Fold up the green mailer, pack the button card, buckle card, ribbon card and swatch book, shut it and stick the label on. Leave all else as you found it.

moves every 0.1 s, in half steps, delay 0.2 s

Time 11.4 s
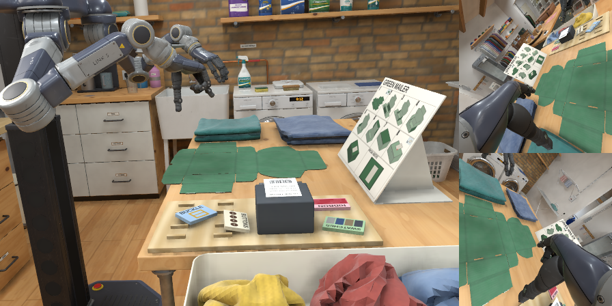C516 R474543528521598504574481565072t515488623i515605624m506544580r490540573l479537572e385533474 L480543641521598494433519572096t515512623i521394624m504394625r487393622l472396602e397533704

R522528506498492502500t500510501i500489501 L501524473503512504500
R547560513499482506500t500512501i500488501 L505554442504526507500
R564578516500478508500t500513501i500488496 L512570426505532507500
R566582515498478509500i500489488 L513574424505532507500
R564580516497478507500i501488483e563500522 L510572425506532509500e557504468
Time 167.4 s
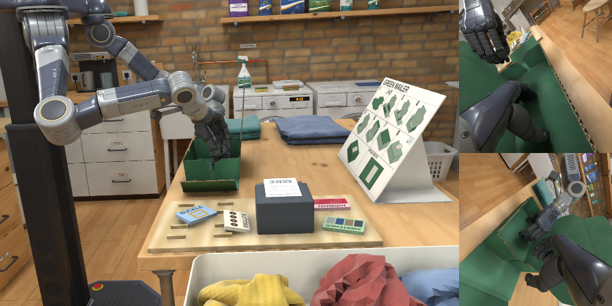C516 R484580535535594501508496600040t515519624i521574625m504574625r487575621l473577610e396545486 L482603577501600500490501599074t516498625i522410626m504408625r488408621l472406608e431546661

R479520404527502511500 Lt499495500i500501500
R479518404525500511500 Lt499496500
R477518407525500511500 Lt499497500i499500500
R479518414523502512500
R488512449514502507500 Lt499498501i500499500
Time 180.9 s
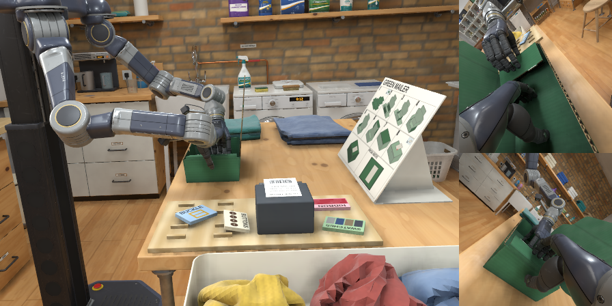C516 R481589543516590541500458591046t515517624i522578626m504577626r487578622l473580609e402548493 L482603577501600499490501599074t516499624i521410625m504409625r488408621l472406608e431546661

R502512508473504499500
R502512508473504499500
R501512506473504499500t500501500
R501512506473504497500m500500501e508486490
R501510506477504498500e508488490
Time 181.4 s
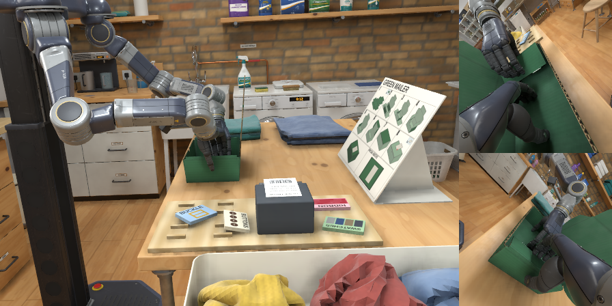C516 R481592544516598515503485599047t515515624i521577625m504577625r487578622l473580609e403546491 L482603577501600499490501599074t516499624i521410625m504409625r488408621l472406608e431546661

Re505494495
R500502502i501499500
hold
hold
R501508496499500494500m500494500r500495500l500494500
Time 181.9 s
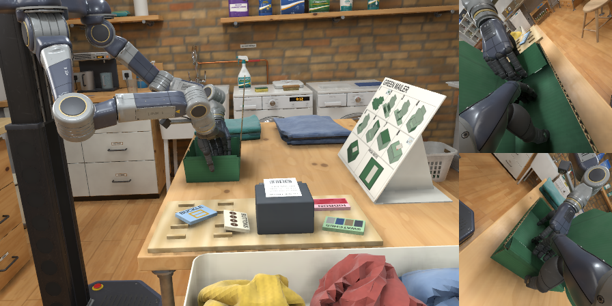C516 R481594544517599499506500600046t515516625i521577625m504577626r487578622l473580609e404544490 L482603577501600499490501599074t516499624i522410625m504408625r488408621l472406608e431546661

R504514491498500490500l500490500
R504516489498500490500m500499500r500494500l500496500
R506514487500500488500t500505499i499498499m500500499l500499500
R502512491503498483500t500508499i499496500m500499499
R501510496504498479500
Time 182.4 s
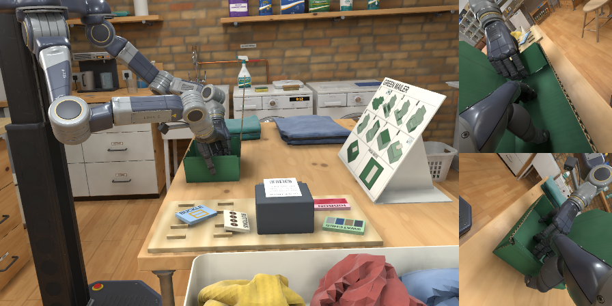C516 R482597543524597499506500600044t515516624i522577625m504575626r487572622l473573609e402546490 L482603577501600499490501599074t516499624i521410625m504408625r488408621l472406608e431546661

R502510498504498477500t500505500i500495500m500497500r500498500l500498500
R502508498504498477500t500504500i500495500m500497500r500497500l500497500
R500506498504498477500t500504500i500495500m500497500r500497500l500497500
R498506498503498475500i500494499m500497499r500497500l500497500
R496506499503496475500t500505499i500493499m500496500r500497500l500497500
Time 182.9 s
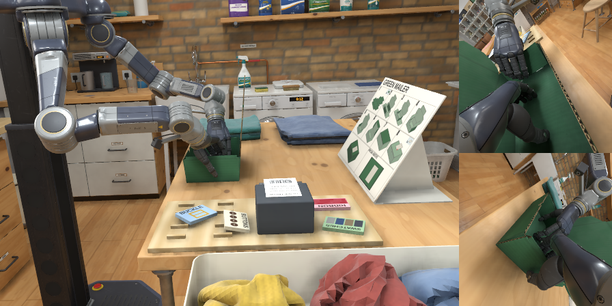C516 R483599542543590503503495600032t515526624i521574626m504572625r487568622l473571609e392552493 L482603577501600499490501599074t516499624i521410625m504408625r488408621l472406608e431546661

R496504499503496475500t501505499l500497500e460520522
R496506499503496475500t501506499
R496506499504498477500i500493499m500497499r500499500l500498500
R498504500501498485500r500499500
R500502500
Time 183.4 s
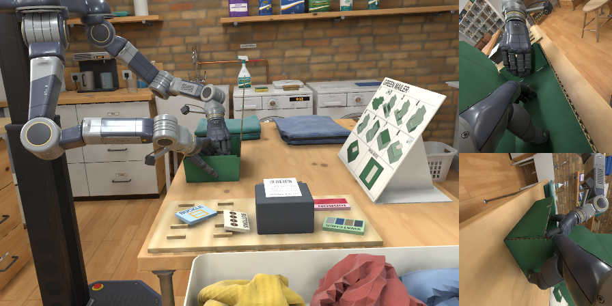C516 R483599542564576508498491600028t515527624i521572626m504568625r487565621l473567610e380558499 L482603577501600499490501599074t516499624i521410625m504408625r488408621l472406608e431546661

Rt501506499m500499500
hold
Rt501509498i500492499m500498500
R501500496t502516495i500488497m500496498
R500500492t502517495
R500500490t502518495i499486497m500494499r500498500l500498500
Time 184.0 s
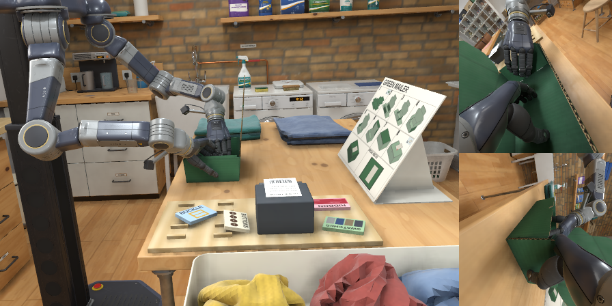C516 R482599542567574508497491600027t515527624i521571626m504567625r487564621l473566610e377560502 L482603577501600499490501599074t516499624i521410625m504408625r488408621l472406608e431546661

R500498490i499486497m500494499
Rt502516495i499484496m500492498r500498500
R501498494t503517494i499483495m500490497r500497500l500498500
Rt503518493i499483495
Rt503520493i499483495m500491497r501496499
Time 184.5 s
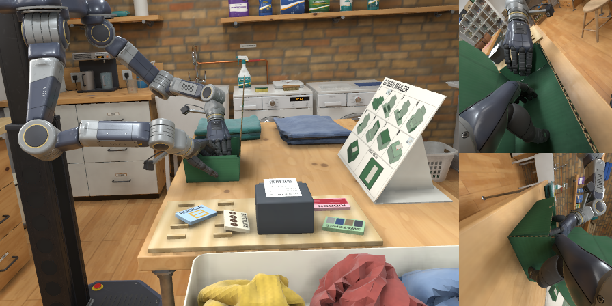C516 R483599540567574509497491600019t515533623i521569626m504566625r487563622l473564609e377559501 L482603577501600499490501599074t516498624i522410625m504408625r488408621l472406608e431546661

Rt503521492m500491496r501495498l500499500
Rt503522491i500483495m500490496l500499500
Rt504523491i500483495l500498500
Rt504524490i500483494
Rt504525489i499482494m501490496
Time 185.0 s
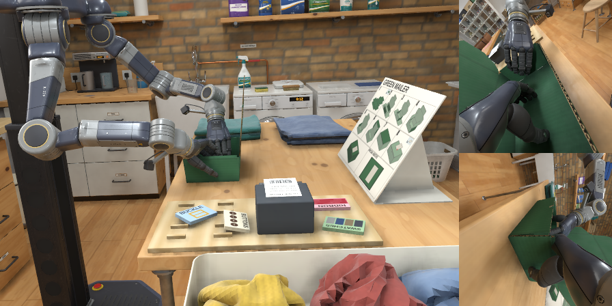C516 R483599540567574508497491600015t515534623i521566625m504563625r488561621l473562609e377559501 L482603577501600499490501599074t516498624i522410625m504408625r488408621l472406608e431546661

Rt504526489i499482494m501489496l500499500
Rt504527488i498481494
hold
Rt504528487i499481493m500488495r500496499l500499500
hold
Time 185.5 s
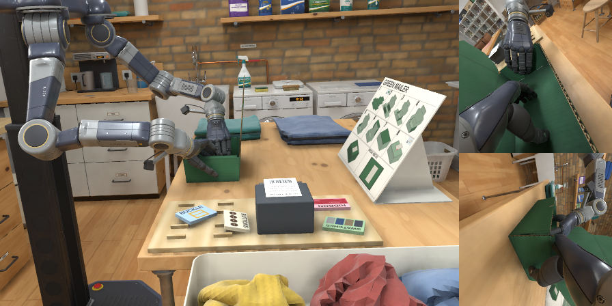C516 R483599540567574508497492600012t515536623i521564625m505562625r488560621l473560609e377559501 L482603577501600499490501599074t516498624i522410625m504408625r488408621l472406608e431546661

Rt503518493i500489496m500493497r500498499
R500498502t500503499i499499500m500499500r500500499l500501500
R501498504t500499500i499502500m500502500r500502500l500502500
R501498506t500498500i499503500m500503500r500503500l500504500
R502500508t500498500i499503500m500503500r500504500l500504500
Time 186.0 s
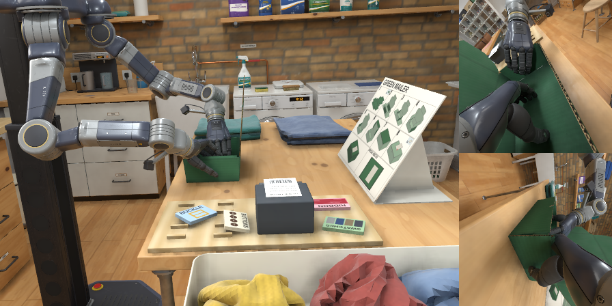C516 R483599540567574508497492600013t515535623i521564625m504562625r488560621l473559609e377559501 L482603577501600499490501599074t516499624i522410625m504408625r488408621l472406608e431546661

R502502508t500498500m500503500r500504500l500504500
R502502508t500500499i500501499
hold
hold
Rt499500500i501501500r500501500l499504500
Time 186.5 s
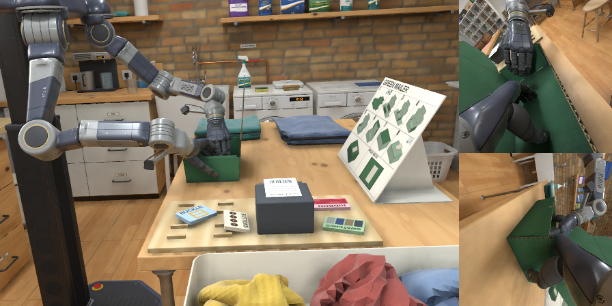C516 R483599541567574508497491600025t515528624i520569626m504567625r488565621l473565609e377560502 L482603577501600499490501599074t516499624i521410625m504408625r488408621l472406608e431546661

Rt500503500i501498500m500498500r500498500l499500500
Rt501510498i501494499m500497499
Rt502517496i500490498m500495498
Ri500493498
Rt501511497i500496499r500498500l500499500
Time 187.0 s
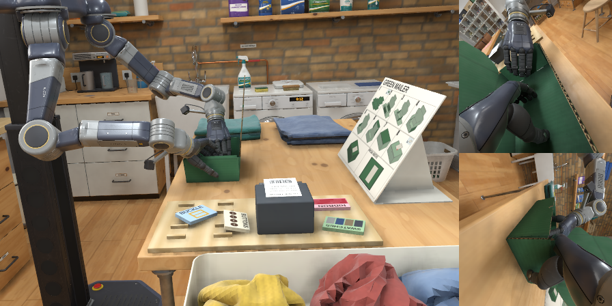C516 R483599542567574508497491600025t515528624i521569625m504566625r488564621l472566610e377560502 L482603577501600499490501599074t516499624i521410625m504408625r488408621l472406608e431546661

R499506506t501507498i500499500m500500501
R499512506t501504499i499500500
R499516504t501502500i500501501m500501501
R501520504t502501500i500501500
R501522504t502501500i500501500m500501500
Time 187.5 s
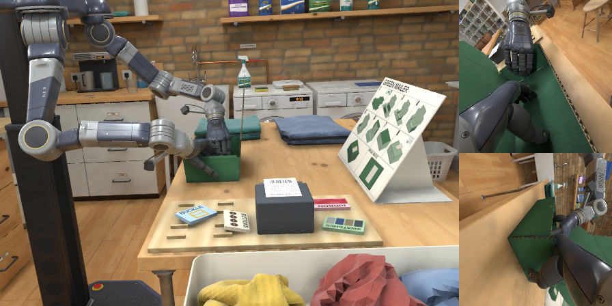C516 R483600541567574508498491600020t514530623i521566625m504564625r488562621l472565610e377560502 L482603577501600499490501599074t516499624i521410625m504409625r488408621l472406608e431546661

R500526502t501501500 L497528507
R502530502
R502534500t501502500
R504534499t501502500i500501500m500501500 L497528505
R504536497
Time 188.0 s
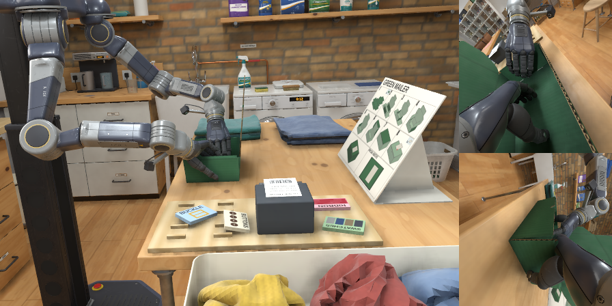C516 R482601542565576508498491600026t514526624i521568625m504565625r488562621l472564610e378560502 L482603577501600500489501599074t515498624i521409625m504408625r488408621l472406608e431546661

L497530505
hold
Rt501504499i500499500m500499500
Rt501505499
hold
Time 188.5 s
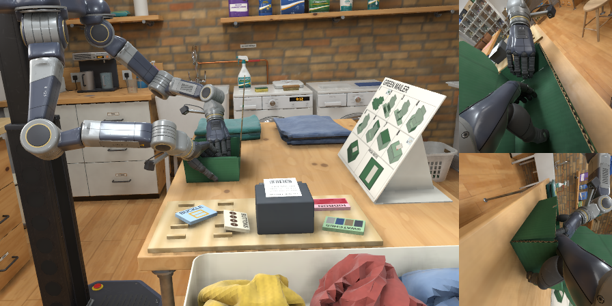C516 R482602542563577507499492600028t514524625i521569625m504566625r488562621l472564610e379560502 L482603577501600500489500599074t515498624i521409625m504408625r488408621l472406608e431546661

Rt502507499i500498500
hold
hold
R502508491t502509498i501497499m500499499
R502490487t503520495i500492498m500496498
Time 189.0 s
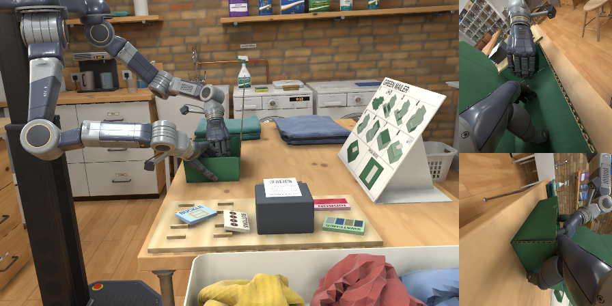C516 R482602542564577507499492600028t514524625i520569625m504565625r488562621l472564610e378560502 L482603577501600500489501599074t515498624i521409625m504408625r488408621l472406608e431546661

R503484485t503531489i500486496m500493497
R501484485t503533486i499485495m500493497
R501490496t501527488i500486496m500493498l500499500 L495528507
Rm500494499r500498500l500497500
Ri500489497m500494499r500497500l500497500
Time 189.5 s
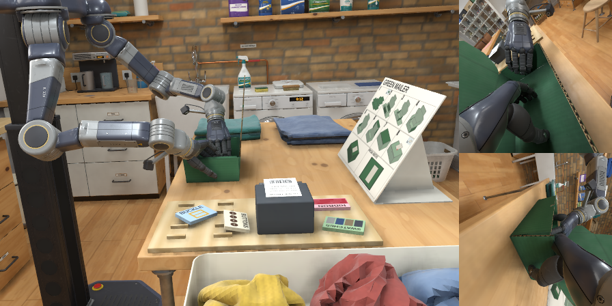C516 R482600539566575507499492600005t517539621i521558622m504559623r488562621l472564610e377560502 L482603577501600499490501599074t516499624i522410625m504409625r488408621l472406608e431546661

Rt500525489i499488496m500493498r500496500l500496500
Ri499488495m500492497r500496500l500497500
Rt500527488i499487495m500492497l500497500
Rm501491497r500496498
Rt499527487r501495498l501497499
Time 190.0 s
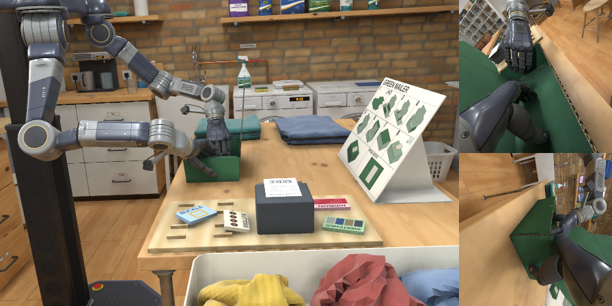C516 R482599539566574508498492600004t517539622i521557624m504558624r488559622l472560610e377560502 L482603577501600499490501599074t516499624i521410625m504409625r488408621l472406608e431546661

Rm501492496
hold
Rt498525489i499490496r500497499
R502504502t496520491i499492497m500494497l501499500
R502510502t496517493i499494498r500498499
R502516502t495515494i499495498m500495497
R502520500t495513495i499496499m500495498
R502524500t496512496m500496498
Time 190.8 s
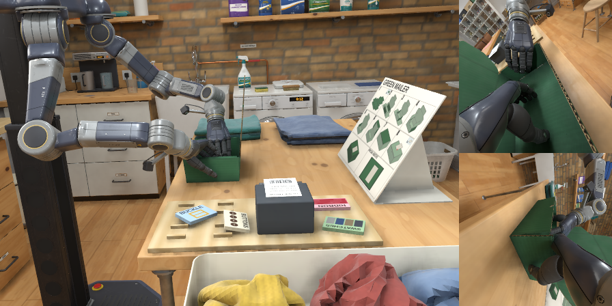C516 R482600539567574508497491600004t516538623i521557624m505557624r488558621l473559610e377560502 L482603577501600499489501599074t515499624i521410625m504408625r488408621l472406608e431546661

R504530499t497512496i500497499r500499500
R504532499t503514496m499498500l500499499
R504534499t504514495 L497530505
R504538499i500498499
R504538499r500498499
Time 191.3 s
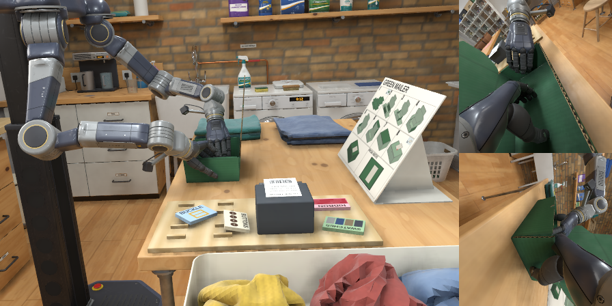C516 R482601540566575508499490600005t512536623i521556624m504557624r488558621l473558609e377560503 L482603577501600500489501599074t515498624i521409625m504408625r488408621l472406608e431546661

R506538499t505513496l501500500
R506538499
Rr500499500
R505538497
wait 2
R504514499t503507499i500499500m500499500
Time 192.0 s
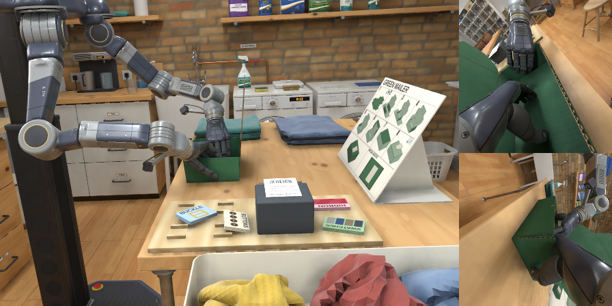C516 R482601540564576508499490600005t511536623i521556623m504557624r487557621l473559609e378560502 L482603577502600500489501599074t515498624i521409625m504408625r488408621l472406608e431546661

R504494499t500499500i500499500m500499500r500500499
R504486499t500498500i500501500m500501500r500502500l500502500
R504482501501500496500t499498500i500503500m500503500r500503500l500503500
R504466511500502510500t499497500i500504500m500504500r500504500l500505500 L495528507
R502448520499504525500t500492500i500509501m500510500r500510500l500509500
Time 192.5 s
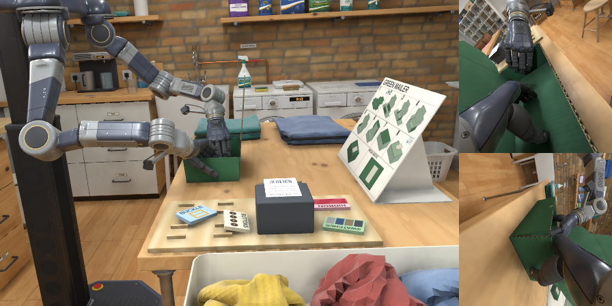C516 R482599540565575508498491600009t512534624i521558624m504558625r487559621l473560609e377560502 L482603577501600499489501599075t516499624i522410625m504409625r488408621l472406608e431546661

R497438515498504533500t502482499i500518501m500517500r500512500l500517500e551460447
R493434504501506535500t504482499i500516501m500516500r500516500l500515500e551456447
R489432494504512532500r500512500l500510500e539462460
R486432493508516529500t501497500i500504500m500504500l500505500e525470471
R487436496511522522500t500502501e513480481
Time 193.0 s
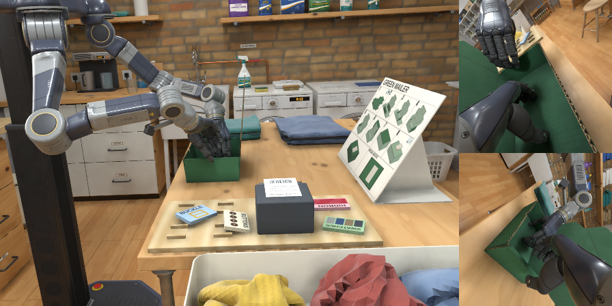C516 R480584542544590505505492600048t514513623i521577625m504577625r487576621l473578609e387552492 L482603577501600499490501599074t516499624i521410625m504409625r488408621l472406608e431546661

R486442501512528518500t500503501e500490490
R488446500513530514500e491496494
R488450502512532510500
R488452502512532508500
R489456504514532507500
